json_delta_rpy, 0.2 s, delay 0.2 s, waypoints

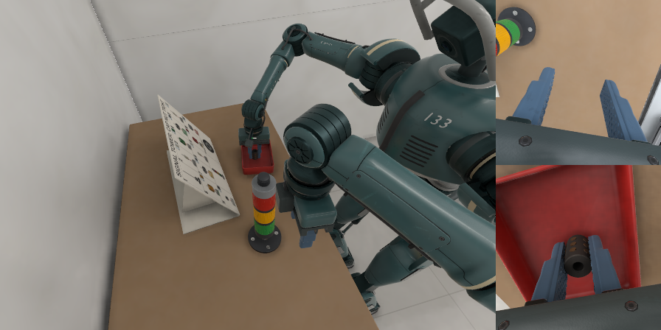R 411 -329 34, 0 0 -100, 98 -20 0, 22. L 446 175 341, -1 1 -100, 11 99 1, 48. Base. Camera 571 388 757, -12 -67 -73, -97 23 -5

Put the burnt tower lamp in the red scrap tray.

{"right": {"position": {"x": 0.2, "y": 0.2, "z": -10.2}, "rotation": {"roll": -0.4, "pitch": 0.1, "yaw": -0.5}, "grip": 0.16}, "left": {"position": {"x": 0.4, "y": -0.4, "z": -0.2}, "rotation": {"roll": 0.0, "pitch": 0.0, "yaw": 0.1}, "grip": 0.44}, "base": {"forward": -0.3, "left": 0.0, "turn_left": 0.0}}
